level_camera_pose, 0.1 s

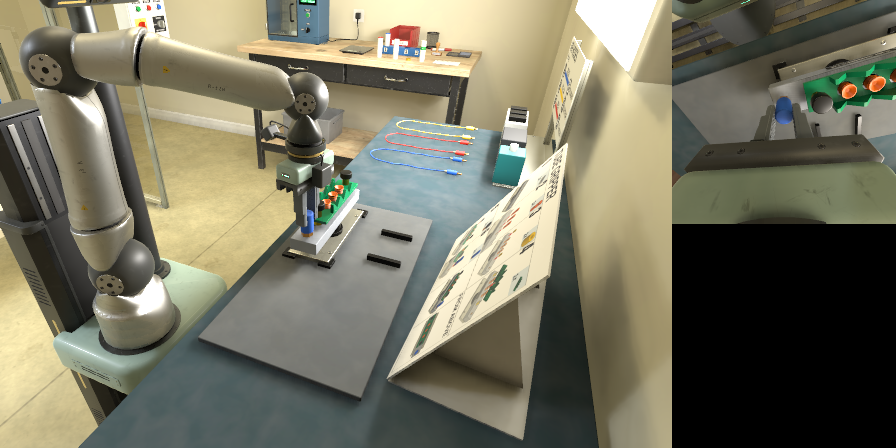R -46 411 670, 0 100 0, 55 0 83, 23. Camera 529, 1 54 84, 100 -2 0
R489603418500600500555500583023

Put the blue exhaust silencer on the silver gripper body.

R489603418500600500586500551011
